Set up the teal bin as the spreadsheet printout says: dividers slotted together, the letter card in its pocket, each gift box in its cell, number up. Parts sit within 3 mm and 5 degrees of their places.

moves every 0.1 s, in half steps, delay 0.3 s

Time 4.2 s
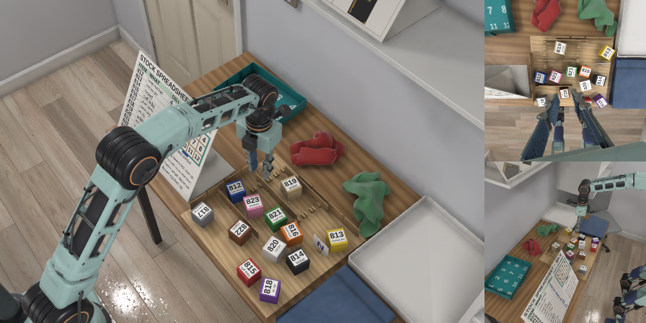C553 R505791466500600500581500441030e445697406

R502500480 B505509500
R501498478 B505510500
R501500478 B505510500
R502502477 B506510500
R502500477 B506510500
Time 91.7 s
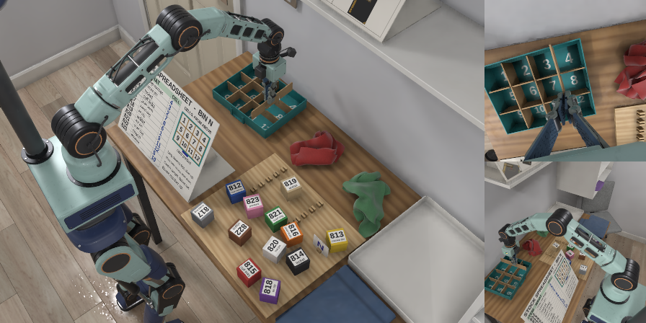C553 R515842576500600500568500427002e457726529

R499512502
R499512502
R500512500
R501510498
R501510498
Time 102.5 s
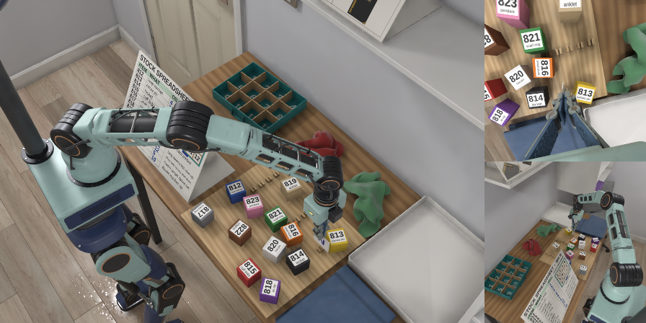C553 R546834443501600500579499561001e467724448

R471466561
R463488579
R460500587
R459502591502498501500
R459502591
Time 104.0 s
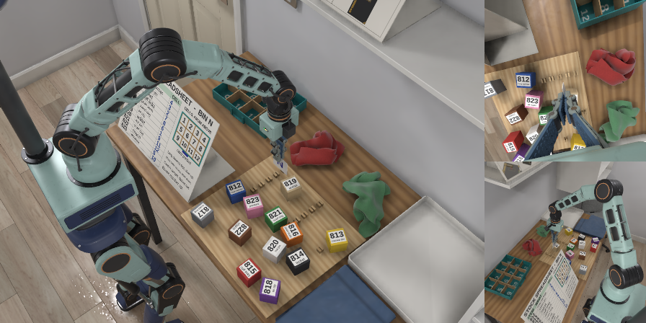C553 R517823506501600500577499564001e454698477

R460504590
R459504591500498500500
R459506591
R459506591502498501500
R459506591
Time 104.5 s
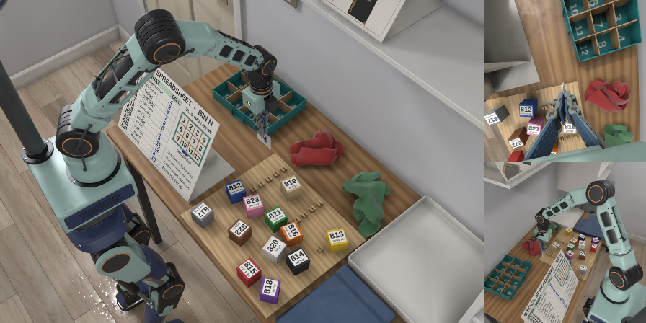C553 R506824532501600500576499565001e452698490

R461504592503498500500
R464502592501496498500
R464500592
R462502591
R465510576
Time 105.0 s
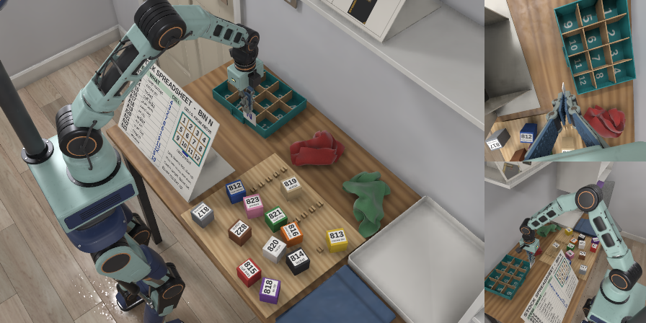C553 R495825557501600500574499567001e451700504

R471522561502498501500
R484534536
R495542514
R499536502
R497524500
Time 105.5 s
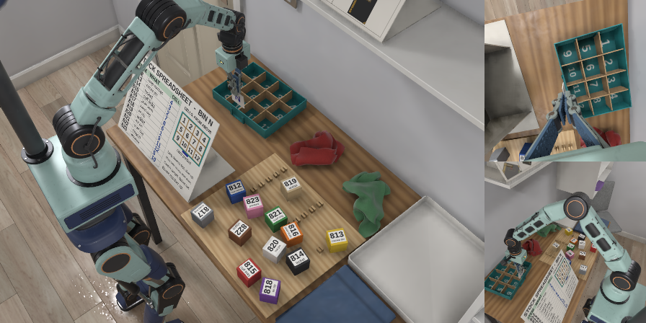C553 R487830575501600500574499568001e451706516

R497512500
hold
hold
R500500500
hold
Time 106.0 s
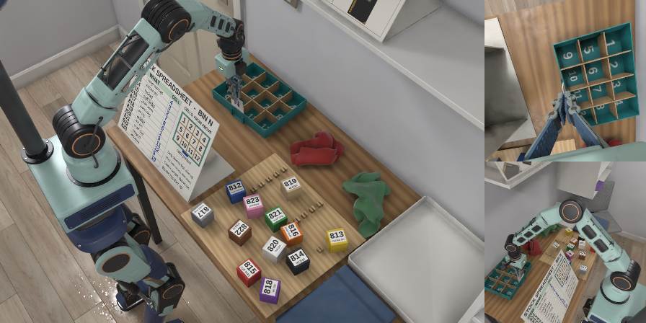C553 R486836576501600501574499568001e452709517

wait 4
R498500499
R500500497
R500500497
R500500497
hold
R500500500498500499500
hold
hold
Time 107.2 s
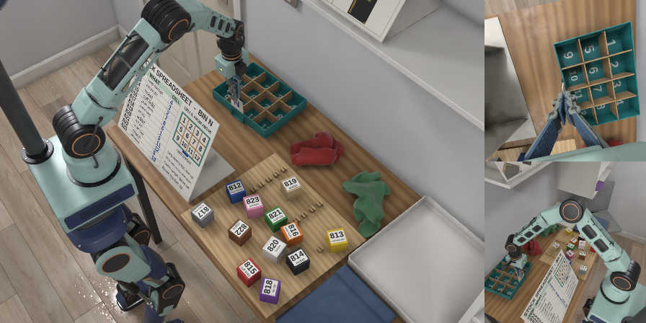C553 R486836575501600501574499568001e452708517

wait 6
R500502500
R500506500
R500510500
R500512500
R500510500
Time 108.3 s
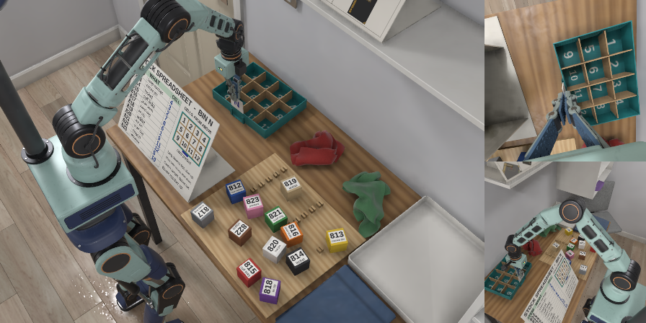C553 R486836575501600500574499568001e452709518

R498510499
R498510499
R501510498
R503510500
R502510501
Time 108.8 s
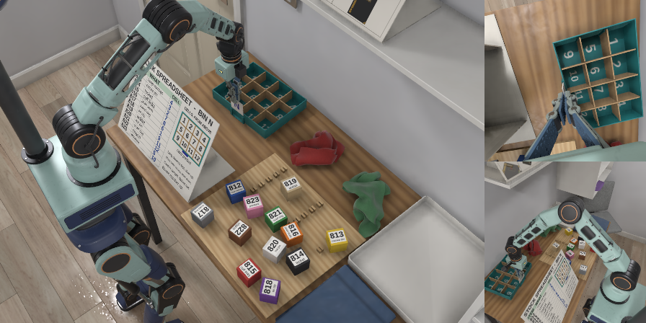C553 R486839575501600500574499568001e453710519

R499510502
R497510500
R498510499
R500510500
R500510500
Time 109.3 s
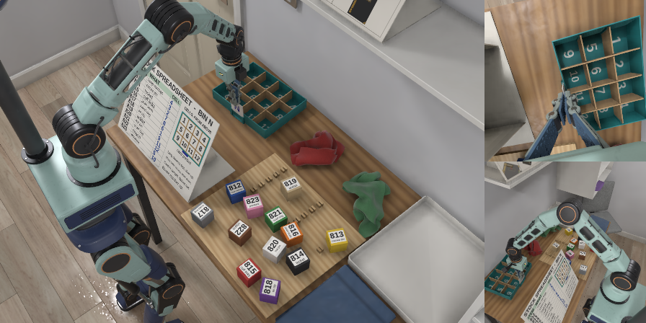C553 R486842575501600500574499568001e453712520

R500510500
R500510500
R500510500
R500510500
R500510500
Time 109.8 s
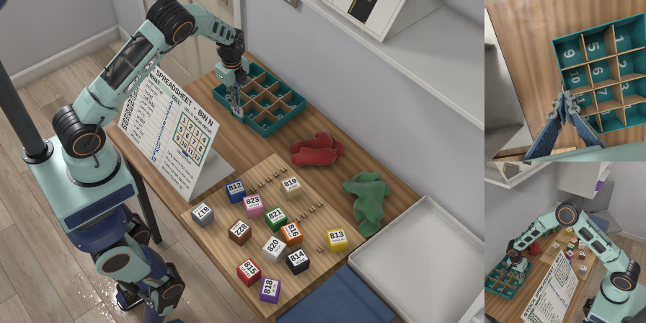C553 R486845575501600500573499568001e454713520

R500510500
R500510500
R500500500
hold
hold
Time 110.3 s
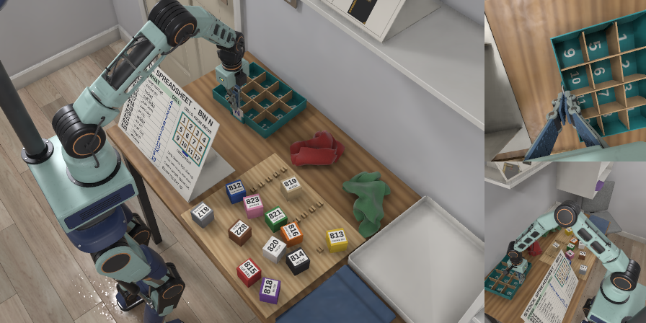C553 R486847575501600500573499568001e455715521

hold
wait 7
R500500500500500500514
R500500500500500500508
hold
hold
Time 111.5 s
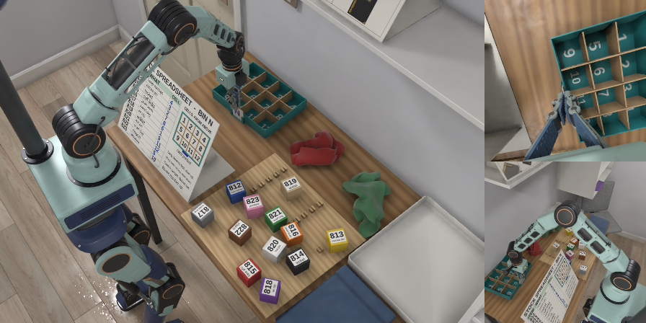C553 R486847575501600500574499568001e455715521

hold
hold
R500498500500500500540
R500490500500500500540
R499476502500500500540
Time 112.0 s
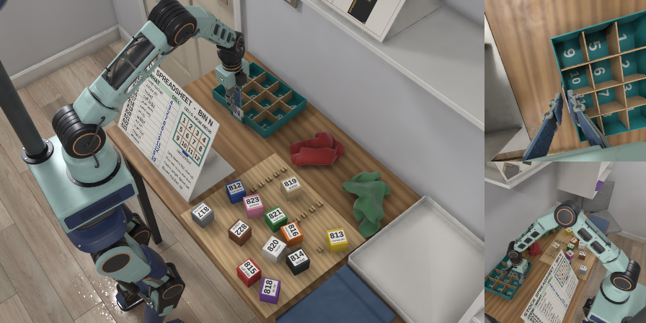C553 R486847575501600500574499568014e455715521

R499460502500500500540
R501446496500500500533
R506444475502502501500
R513454451
R521474429500504503500
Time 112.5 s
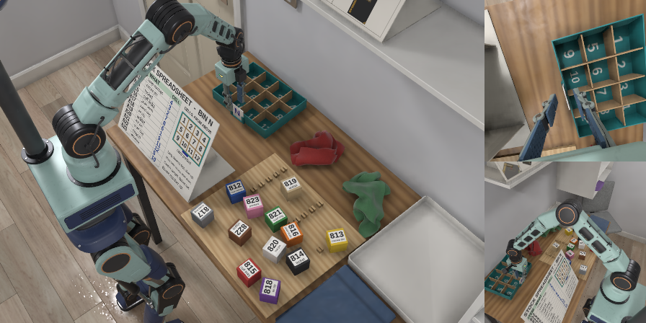C553 R486840575501600500573499568053e452710518

R526490415500504503500
R530500406500504503500
R531502402500504503500
R531502402500504503500
R532498400502506501500
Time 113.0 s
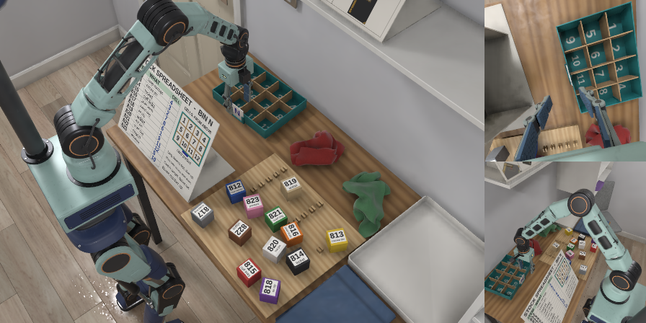C553 R491832558500600502575499566066e452702504

R529496401502506501500
R528498399500504503500
R529498401500504503500
R529500401502504501500
R530498403502504501500
